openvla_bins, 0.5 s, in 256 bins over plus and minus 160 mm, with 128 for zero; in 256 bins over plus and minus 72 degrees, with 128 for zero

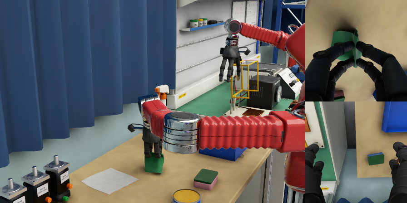R 372 -122 1797, 1 96 28, -52 24 -82, 126, tips 18 -74 147, 18 74 147, -18 74 147, -18 -74 147. L 7 197 1440, 7 78 62, 18 -62 76, 0, tips 18 6 148, 18 -10 147, -18 -9 147, -18 7 147. Camera 1517, 0 -96 -28

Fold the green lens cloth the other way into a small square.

128 128 128 128 128 128 255 128 128 128 128 128 128 128 128 128 128 128 128 129 119 133 140 129 126 0 128 128 128 128 128 128 128 128 128 128 128 128
